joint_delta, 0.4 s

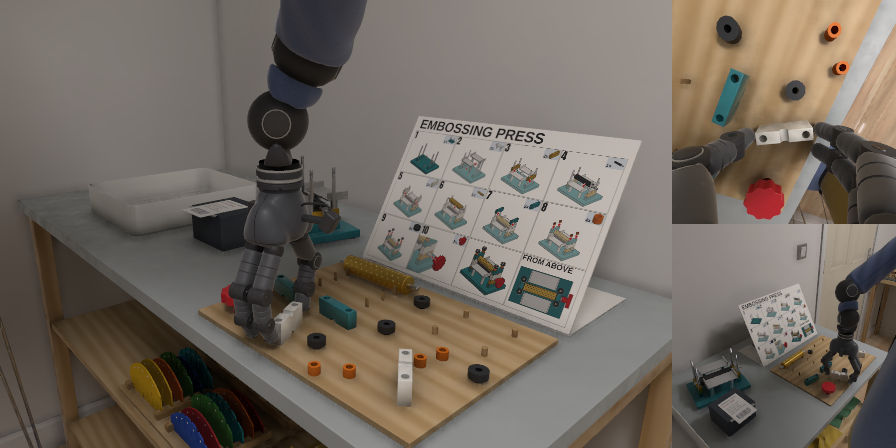R joints 80 59 -124 120 -53 -25 -58, 484 -364 41, -1 0 -100, -92 -38 1, 76, tips 0 -50 177, 15 48 178, -15 48 178. Torso joints 914. Base. Camera 107 -975 389, 58 76 -29, 79 -61 0

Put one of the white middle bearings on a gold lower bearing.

R499500500499502499499479t500512500i500488500m500488500 B500500500
